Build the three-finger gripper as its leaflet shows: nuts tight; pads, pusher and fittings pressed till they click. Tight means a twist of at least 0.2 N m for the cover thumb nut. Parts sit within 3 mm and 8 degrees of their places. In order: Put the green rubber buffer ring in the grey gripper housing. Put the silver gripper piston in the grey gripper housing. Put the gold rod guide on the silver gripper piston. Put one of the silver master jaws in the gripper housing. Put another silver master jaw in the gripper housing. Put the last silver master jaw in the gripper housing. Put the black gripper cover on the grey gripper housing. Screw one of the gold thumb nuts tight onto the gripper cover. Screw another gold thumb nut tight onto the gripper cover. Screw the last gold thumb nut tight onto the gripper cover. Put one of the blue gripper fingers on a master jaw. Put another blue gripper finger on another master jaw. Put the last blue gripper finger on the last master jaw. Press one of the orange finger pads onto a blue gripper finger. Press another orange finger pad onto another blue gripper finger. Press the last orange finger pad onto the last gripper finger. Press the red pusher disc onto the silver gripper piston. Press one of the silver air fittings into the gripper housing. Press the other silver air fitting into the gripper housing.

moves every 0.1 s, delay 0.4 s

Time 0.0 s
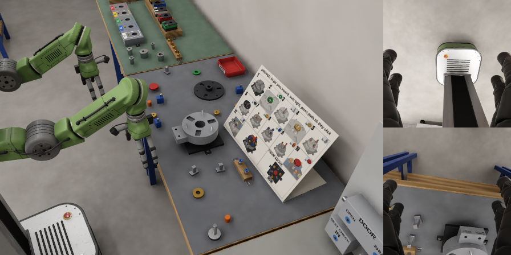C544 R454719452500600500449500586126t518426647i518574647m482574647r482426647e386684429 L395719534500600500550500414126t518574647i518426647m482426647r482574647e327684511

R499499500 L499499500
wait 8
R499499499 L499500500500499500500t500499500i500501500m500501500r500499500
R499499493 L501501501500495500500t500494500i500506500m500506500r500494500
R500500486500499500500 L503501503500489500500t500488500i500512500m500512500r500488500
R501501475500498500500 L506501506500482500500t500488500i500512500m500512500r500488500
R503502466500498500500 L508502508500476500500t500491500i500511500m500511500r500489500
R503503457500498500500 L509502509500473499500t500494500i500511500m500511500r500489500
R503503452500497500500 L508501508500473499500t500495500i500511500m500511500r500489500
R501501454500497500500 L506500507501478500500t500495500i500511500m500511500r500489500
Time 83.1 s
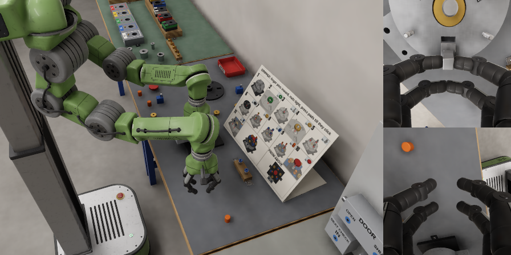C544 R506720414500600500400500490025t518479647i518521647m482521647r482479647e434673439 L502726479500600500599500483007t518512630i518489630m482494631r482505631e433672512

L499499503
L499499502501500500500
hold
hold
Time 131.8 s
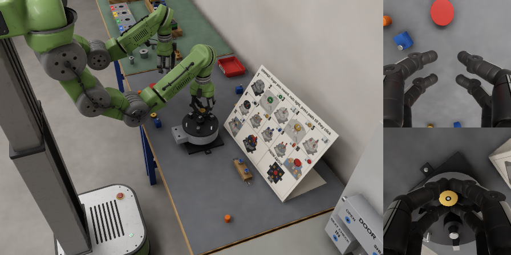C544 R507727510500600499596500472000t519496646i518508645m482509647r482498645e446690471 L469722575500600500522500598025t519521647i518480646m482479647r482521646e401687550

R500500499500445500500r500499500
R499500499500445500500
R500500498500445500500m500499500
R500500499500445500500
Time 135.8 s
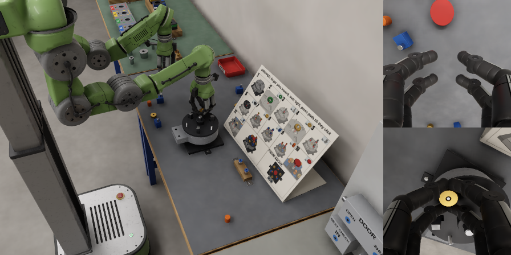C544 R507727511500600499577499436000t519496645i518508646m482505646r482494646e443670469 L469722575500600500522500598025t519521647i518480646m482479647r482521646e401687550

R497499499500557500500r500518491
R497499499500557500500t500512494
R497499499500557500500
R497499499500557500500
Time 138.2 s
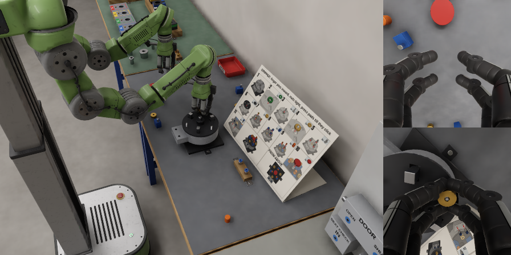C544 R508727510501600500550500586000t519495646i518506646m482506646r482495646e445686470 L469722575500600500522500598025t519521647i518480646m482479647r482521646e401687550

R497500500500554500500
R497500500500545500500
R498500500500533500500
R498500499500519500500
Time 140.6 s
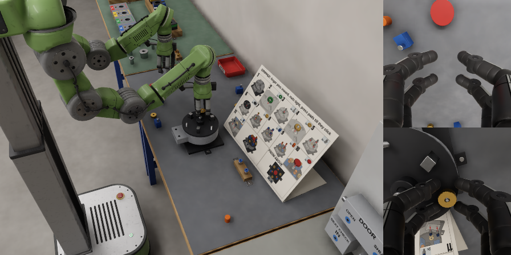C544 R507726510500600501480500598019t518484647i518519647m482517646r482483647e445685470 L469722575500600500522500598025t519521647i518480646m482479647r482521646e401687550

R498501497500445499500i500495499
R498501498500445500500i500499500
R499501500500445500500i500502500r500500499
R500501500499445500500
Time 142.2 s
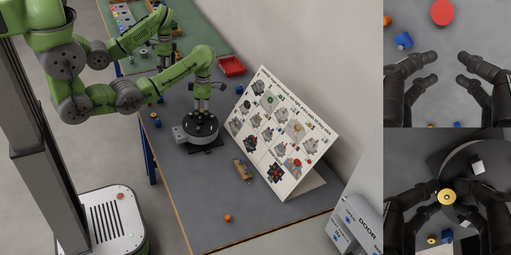C544 R507727510499600500498500400017t519484646i518517647m482516646r482483647e443674469 L469722575500600500522500598025t519521647i518480646m482479647r482521646e401687550

R499500500500493500500t500504500i500495500m500495500r500501500
R499501500500484500500t500504500
R499501499500472500500t500504500i500495500m500495500
R499501499500462500500t500504500i500495500m500495500
R499501499500457500500t500504500i500501500m500496500
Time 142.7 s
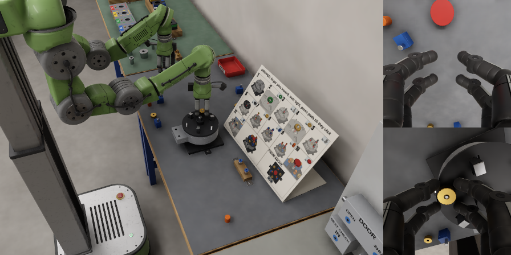C544 R507727510500600500500500400017t519484646i518516647m482516646r482483647e443674469 L469721575501600500522500598025t519521647i518480646m482479647r482521646e401687550

R499501499500457500500t500504500i500501500m500495500r500505498
R498501498500463500500t500504500m500495500r500505498
R498502496500471500500t500504500r500506498
R495502495499479501500t500502499i500494498m500492497r500515496
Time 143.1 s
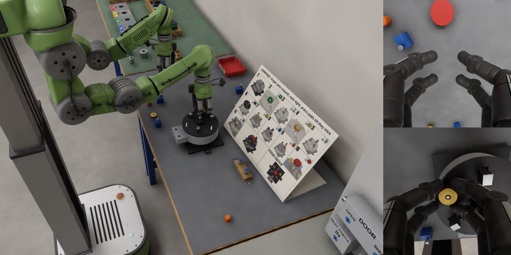C544 R507726511500600499536500407007t519489646i518512647m482511647r482478648e443672469 L469721575501600500522500598025t519521647i518480646m482479647r482521646e401687550

R493503495499487502500t500506496i500487494m500482492r500526492
R492503494499502502500t500510494i500480491m500474488r500535488
R492503493500518502500i500483492m500471487
R493502494500535502500i500485493m500471487r500535488
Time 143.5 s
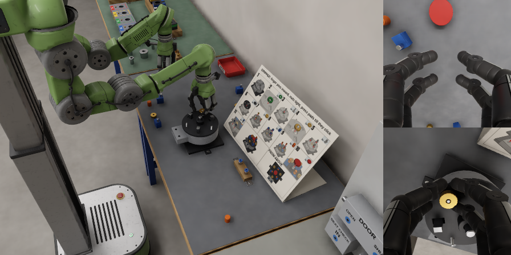C544 R509726512502600500576499435003t519494646i518513647m482513648r482469650e443670469 L469722576500600500522500598025t519521647i518480646m482479647r482521646e401687550

R495502495500546502500r500532488
R499501497499552501500i500487494m500486493
R499501498500555501500t500510495r500515494
R498501498500557501500t500499502i500505504m500507505r500498502
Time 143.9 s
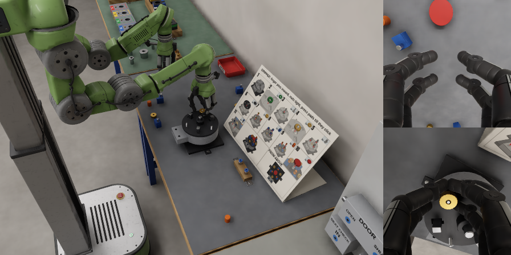C544 R508726512502600500572499431000t519496645i518507644m482514648r482471650e442671468 L469722576501600500522500598025t519521647i518480646m482479647r482521646e401687549

R497501498500557501500t500501502i500502504m500506505r500501502
R497502498500557500500r500502501
R496502498500557500500r500505500
R496502498500557501500r500506500
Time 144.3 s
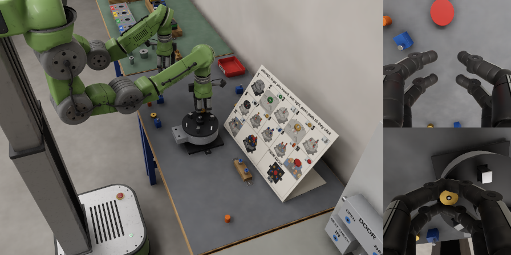C544 R508726511500600500510500400000t519495645i518502643m482498642r482487645e443674469 L469722575500600500522500598025t519521647i518480646m482479647r482521646e401687550

R496502499500557501500
R496502499500557501500r500507499
R496502499500557501500t500504498i500503501
R495502499500557501500t500508496i500498499m500498499r500508496
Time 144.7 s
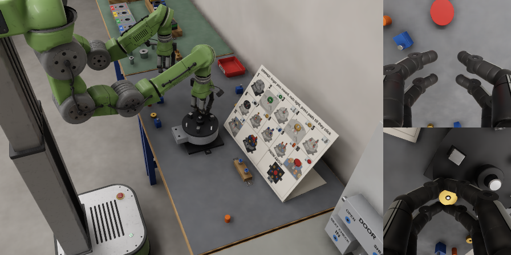C544 R508726511501600500435501424000t519493648i518501645m482500645r482487647e443677469 L469722575500600500522500598025t519521647i518480646m482479647r482521646e401687550

R495502500500557500500t500511495i500494498m500494497r500512495
R496502500500557500500t500517492i500486493m500486492r500519490
R498502499501558501500t500518491i500482491m500483490r500521489
R499502499501558501500i500484491m500484491r500520490
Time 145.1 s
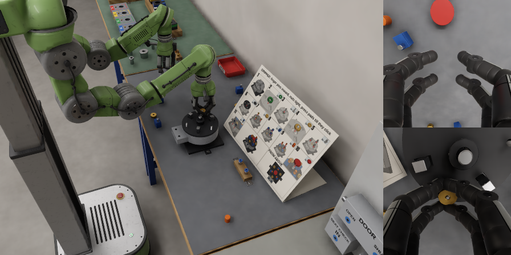C544 R508726511500600500400500493000t519491649i518501645m482501646r482489648e444680469 L469722575500600500522500598025t519521647i518480646m482479647r482521646e401687550

R499502499500557501500i500483491m500483491r500520490
R498502499500557500500t500518491
R498502499500557500500
R498502498501557500500
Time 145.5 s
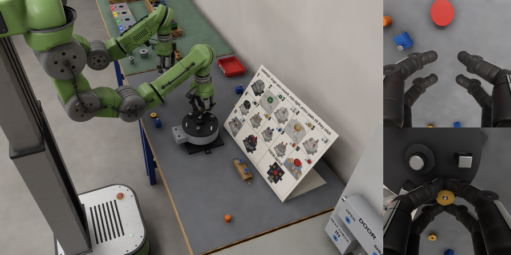C544 R507726511501600500419501559000t519492648i518502645m482502645r482491647e445684470 L469721575501600500522500598025t519521647i518480646m482479647r482521646e401687550

R498502498501557500500r500520489
R497503498501558500500
R497503499500558500500m500482490
R497503499500557501500
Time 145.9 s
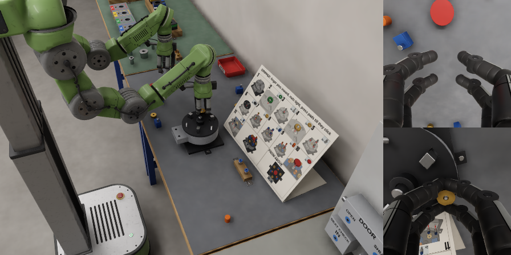C544 R508726511501600500497500600000t519492648i518502645m482502645r482491647e446686471 L469722575500600500522500598025t519521647i518480646m482479647r482521646e401687550

R498502500500557500500i500483491m500484491r500518491
R498502501500558500500
R499502500500556500500
R499502500500547500500
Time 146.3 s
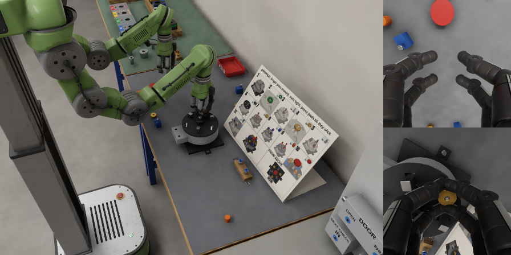C544 R508726510501600500570500572000t519494647i518501645m482500645r482493646e446688471 L469721575501600500522500598025t519521647i518480646m482479647r482521646e401687550

R499502500500535499500
R499502499500520499500t500518491
R499500499500508500500
hold
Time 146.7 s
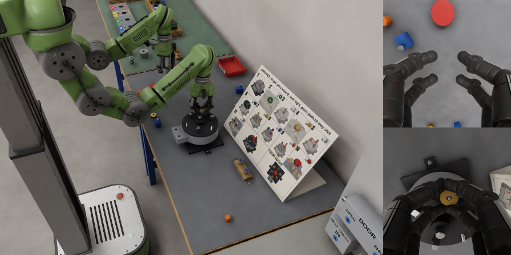C544 R507726510500600500600500500000t519493648i518502645m482502645r482493646e447690471 L469721575501600500522500598025t519521647i518480646m482479647r482521646e402687550

hold
R499494499500498500500
R499489498500494500500t500510494i500491494m500490494r500511494
R500487498500484499500t500497498i500505499m500505499r500498499
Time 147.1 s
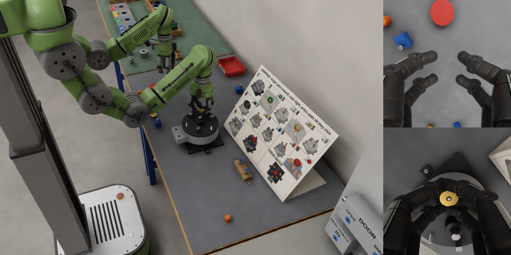C544 R507727511500600500595500469000t519493648i518501645m482502645r482493645e447691471 L469722575500600500522500598025t519521647i518480646m482479647r482521646e401687550

R499487498500474499500t500488499i500516501m500516501r500489501
R498491499500465500500t500488499i500517502m500516501r500488501
R499492500500460500500r500490501
R500492501500457500500
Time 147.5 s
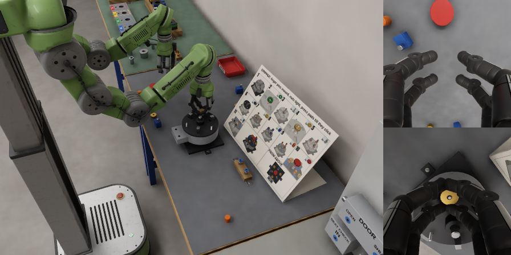C544 R507726511499600499596500472000t519493648i518503646m482503646r482492646e447690471 L469722575500600500522500598025t519521647i518480646m482479647r482521646e401687550

R500492502500457500500
R499492502500457500500m500501500
R500492501500457500500
R500493502500457500500
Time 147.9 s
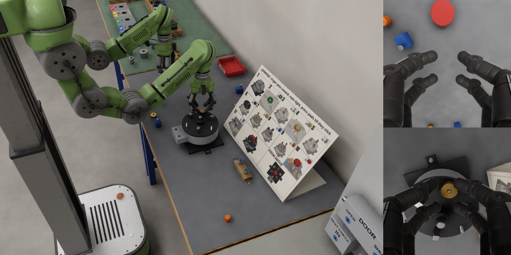C544 R507722510501600499599500511018t519482646i518516646m482516646r482483647e447686471 L469721575501600500522500598025t519521647i518480646m482479647r482521646e401687550

R501495503500457500500
R501499505500457500500
R502502505500457500500
R502504504500457500500
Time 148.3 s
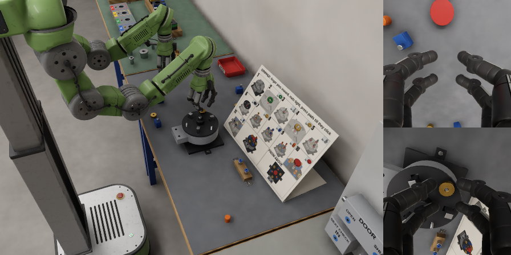C544 R507718511501600500569500572024t519480646i518520647m482519647r482480646e447682471 L469722575500600500522500598025t519521647i518480646m482479647r482521646e401687550

R501507502500457500500
R500508501500457500500
R499507500500457500500
R498507500500457500500
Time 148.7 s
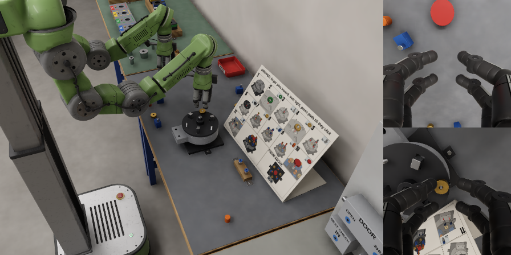C544 R508718513501600500514500599024t519480646i518520647m482520647r482480646e447679472 L469721575501600500522500598025t519521647i518480646m482479647r482521646e401687550

R498507500500458499500
R499506500500463499500
R499505500500468500500
R499503500500476500500
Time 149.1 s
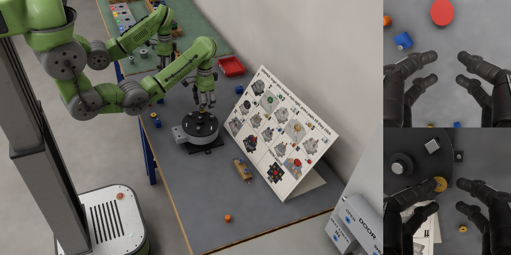C544 R509721514500600500461500592024t519480646i518520647m482520647r482480646e447678472 L469722575500600500522500598025t519521647i518480646m482479647r482521646e401687550

R499503500500483500500
R499502499500491500500t499500501
hold
Re496479497
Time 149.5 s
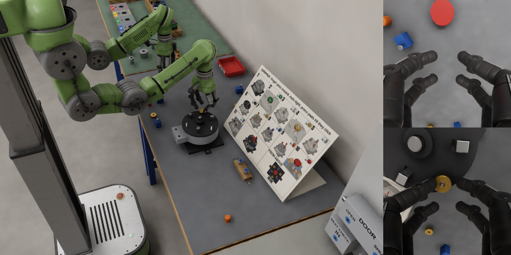C544 R509724514500600500417500556024t519480646i518520647m482520647r482480646e446678472 L469721575501600500522500598025t519521647i518480646m482479647r482521646e401687550

hold
Ri500497500m500497500r500502500
R500499501i500495500m500495500r500505500
R502499501i500495500
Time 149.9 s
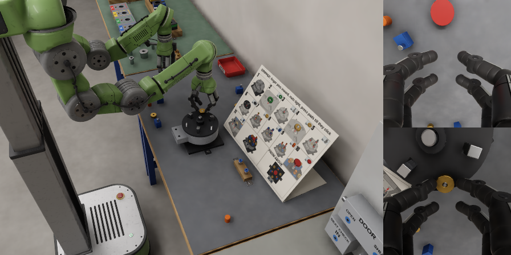C544 R509724514500600500407500537024t518479647i518520647m482520647r482480646e446677472 L469722575500600500522500598025t519521647i518480646m482479647r482521646e401687550

Ri500495500m500495500r500505500
Ri500499500m500495500r500505500
Rm500495500r500505500
Rm500495500r500505500
Ri500499499m500495500r500505500
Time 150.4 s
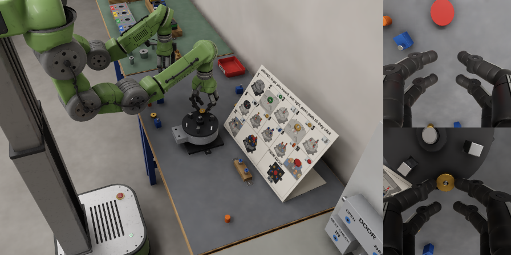C544 R509724515500600500407500538022t518479647i518517647m482516647r482484647e447677472 L469721575501600500522500598025t519521647i518480646m482479647r482521646e401687550

Rm500495500r500505500
Rm500495500r500505500
Rt500503499i500496499m500498499r500502499
Rt500505499i500493498m500496498r500504498
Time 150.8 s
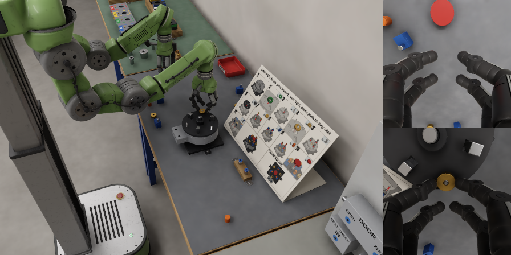C544 R510724515500600500407500538022t518480647i518518647m482510647r482489647e447677472 L469721575501600500522500598025t519521647i518480646m482479647r482521646e401687550

Rm500496497
Ri500493498m500495498r500504498
Rm500496498
R499499499
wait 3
R500499499
hold
R500499499
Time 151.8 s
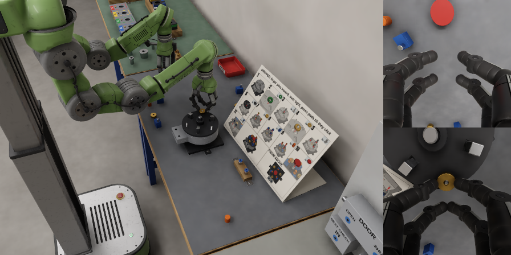C544 R510724515500600500407500538018t518482647i518516647m482506646r482493646e447677472 L469722575501600500522500598025t519521647i518480646m482479647r482521646e401687550

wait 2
Rt500503499i500494499m500495499r500505499
R500500499
Rm500495498r500505498
Rt500505498i500491497m500491496r500509496
R500501499t500506498i500488496m500489495r500511495
R500502499t500506498i500487495m500488494r500512494
R500504499t500505498i500487495m500487494r500513494
R499505499t500506498i500485494m500485493r500514493
R499507498t500507497i500484493m500484492r500515492
R499508498t500508497i500483493m500483492r500517492
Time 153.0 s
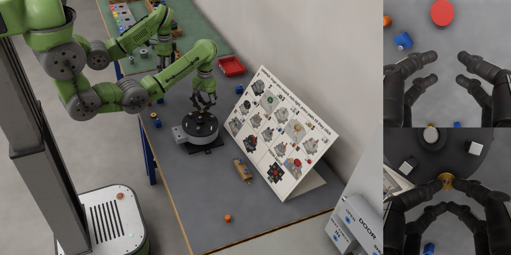C544 R510724515500600500408500538010t518488645i518514646m482505646r482494646e447677472 L469721575501600500522500598025t519521647i518480646m482479647r482521646e401687550

R499510498t500509497i500482493m500482491r500518491
R499512498t500510496i500480492m500481490r500519490
R499513498t500511496i500479491m500480489r500520489
R499514498501501500500t500512495i500478490m500479488r500521488
R499515497501506501500i500477489m500478487r500523487
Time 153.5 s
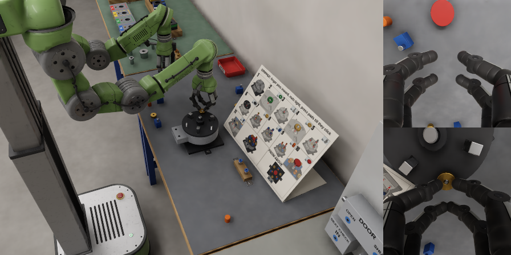C544 R510724515500600500408500538010t518487645i518514646m482505646r482494646e447677473 L469721575501600500522500598025t519521647i518480646m482479647r482521646e402687550

R500515497501512501500t500513494i500476488m500476486
R501515496501516501500t500514494i500475488r500525486
R500515496501517501500t500515494i500473488m500474485r500526485
R500514496501517501500t500516493i500472487m500473484r500527484
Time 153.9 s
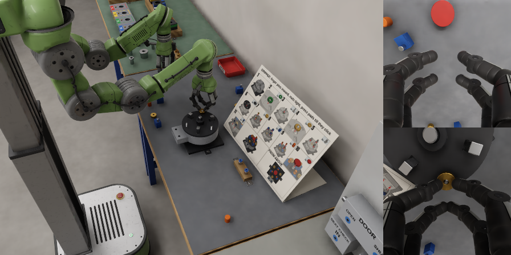C544 R510724515501600500408501538010t518487645i518514646m482505646r482494646e447677473 L468721575501600500522500598025t519521647i518480646m482479647r482521646e402687550

R500514496501517501500t500517493i500471486m500472483r500528483
R500514496501517500500t500518492i500470485m500471482r500529482
R500514496500517500500i500469484m500470481r500530481
R500514496500517500500t501519491i500468483m500469480r500531480
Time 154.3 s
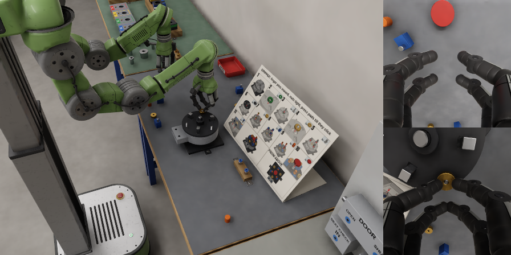C544 R510724514501600500416501554010t518487644i518514645m482505646r482495646e448678473 L469721575501600500522500598025t519521647i518480646m482479647r482521646e402687550

R500514496501517501500t501520490i500467482m500468478r500532479
R499513496501516501500t501521490i500466481r500533478
R499514496501516500500t500522489i500465480m500466476r500534477
R498514496501517500500i500464479r500535476
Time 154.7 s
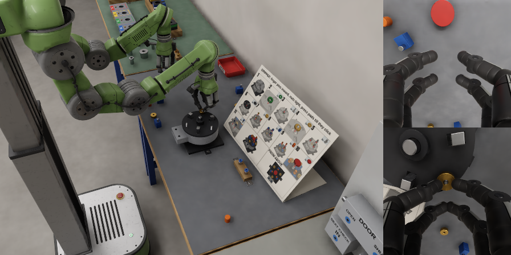C544 R511724514501600500433501574010t518487644i518514645m482504646r482495646e449678473 L469721575501600500522500598025t519521647i518480646m482479647r482521646e402687550

R498514496501516500500
R498514497500511500500
hold
hold
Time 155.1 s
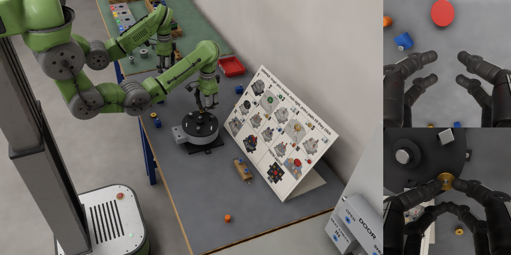C544 R512724513501600500452500588010t518487644i518514645m482504646r482495646e449679473 L469721575501600500522500598025t519521647i518480646m482479647r482521646e402687550

R498510499r500534476
R498506499t501516493i500473486m500476484r500524485
R499502500t501504499i500491496m500497496r500503496
R499499500501499500500t501494502i500505501m500513501r500487501
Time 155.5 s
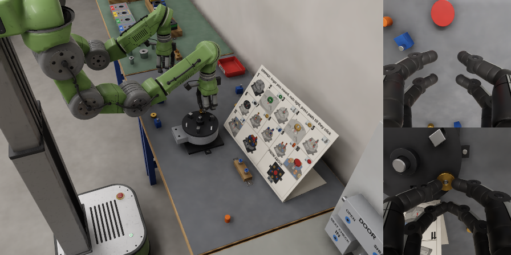C544 R512724512501600500466500594010t518487644i518513645m482504646r482495646e449680472 L469721575501600500522500598025t519521647i518480646m482479647r482521646e402687550

R499498501501493499500t501493502i500507501m500515501r500486501
R498499501501486499500t501492502i500509502r500487502
R497499502500481499500t500493502i500505501
R496499502500481500500t500498500
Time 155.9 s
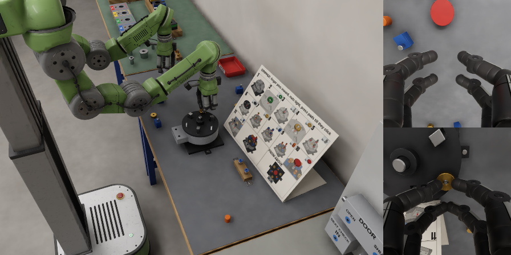C544 R512724512500600500466500594010t518487645i518513645m482505646r482495646e449679472 L469722575500600500522500598025t519521647i518480646m482479647r482521646e402687550

R496499502500481500500t500501500
R497500501500481500500
R498500501500480500500
R498499501500480500500
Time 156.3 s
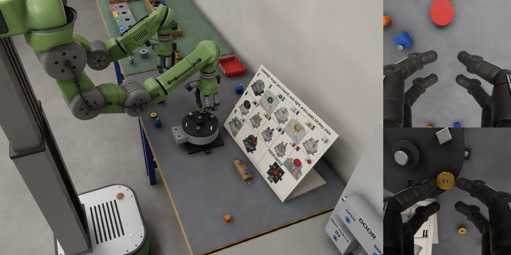C544 R512724513500600500450500587025t519479647i518520647m482519646r482481647e449679472 L469721575500600500522500598025t519521647i518480646m482479647r482521646e401687550

R497500501500481500500
R496500501500481500500
R497500501501481500500
R498500500500482500500
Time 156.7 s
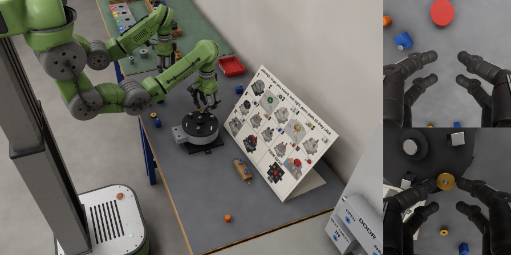C544 R511724514500600500428500570024t519480647i518520647m482520647r482480647e448678472 L469721575500600500522500598025t519521647i518480646m482479647r482521646e401687550

R499500499500489500500
hold
hold
hold
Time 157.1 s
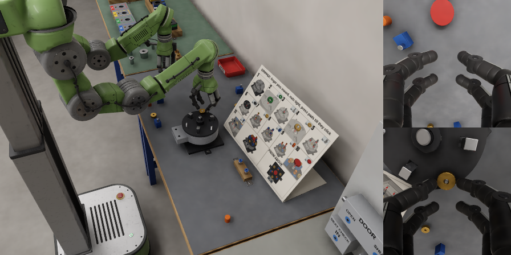C544 R510724515500600500413500550024t519480647i518520647m482520647r482480647e447677472 L469721575500600500522500598025t519521647i518480646m482479647r482521646e401687550

R498500500t500505500i500495500m500495500r500505500
R497500500
R497500500t500505500i500495500m500495500r500505500
Rt500500499i500500499m500495500r500505500
Rm500495500r500505500
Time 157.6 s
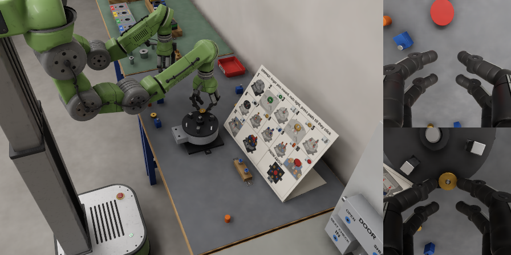C544 R510724515500600500408500538024t519480647i518520647m482520647r482480647e447677472 L469721575500600500522500598025t519521647i518480646m482479647r482521646e401687550

Ri500501500m500495500r500505500
Rt500501500m500495500r500505500
Rt499500500m500495500r500505500
Rm500495500r500506500
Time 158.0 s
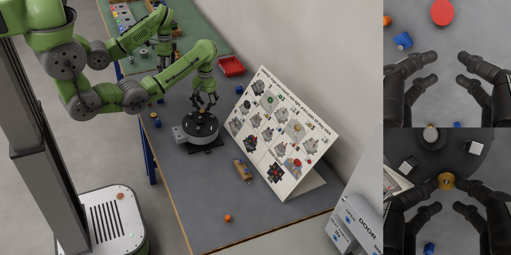C544 R510724515500600500408500538018t519483647i518517647m482515647r482485647e447677472 L469721575500600500522500598025t519521647i518480646m482479647r482521646e401687550

Rt500501499i500498499m500499499r500501499
Rt500505499i500494498m500496498r500504498
hold
Rt500504499r500504498
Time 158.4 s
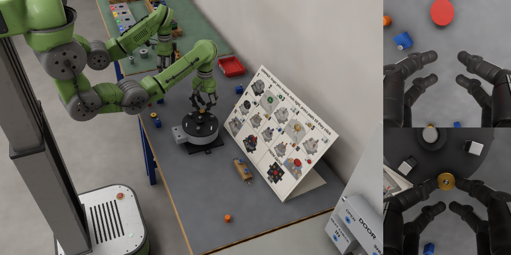C544 R510724515500600500408500538021t519481647i518518647m482509647r482491647e447677472 L469721575500600500522500598025t519521647i518480646m482479647r482521646e401687550

hold
R499499499t500503499
Rt500503499i500496499m500496498
hold
Rr500504499
hold
